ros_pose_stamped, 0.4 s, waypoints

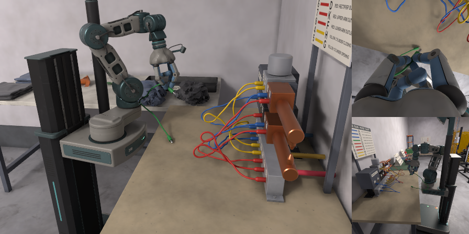R 256 196 233, 20 -6 -98, -23 -97 1, 3, tips 0 -11 159, 21 0 155, 0 11 157, 23 0 98. Base. Camera 758 -962 601, -35 86 -38, 93 36 -2
pose: {position: {x: 0.2561, y: 0.1962, z: 0.2334}, orientation: {x: 0.988, y: -0.114, z: 0.106, w: 0.017}}
gripper: {position: 0.0030}
thumb: {thumb_x: 0.0000, thumb_y: -0.0106, thumb_z: 0.1586}
index: {index_x: 0.0209, index_y: 0.0000, index_z: 0.1549}
middle: {middle_x: 0.0000, middle_y: 0.0114, middle_z: 0.1568}
ring: {ring_x: 0.0234, ring_y: 0.0000, ring_z: 0.0982}
base: {forward: 0.0000, left: 0.0000, turn_left: 0.000}

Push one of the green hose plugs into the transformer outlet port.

pose: {position: {x: 0.2674, y: 0.2594, z: 0.2319}, orientation: {x: 0.992, y: -0.060, z: 0.107, w: 0.008}}
gripper: {position: 0.0000}
thumb: {thumb_x: 0.0000, thumb_y: -0.0016, thumb_z: 0.1538}
index: {index_x: 0.0193, index_y: 0.0000, index_z: 0.1544}
middle: {middle_x: 0.0000, middle_y: 0.0035, middle_z: 0.1527}
ring: {ring_x: 0.0235, ring_y: 0.0000, ring_z: 0.0990}
base: {forward: -0.0001, left: 0.0000, turn_left: 0.000}
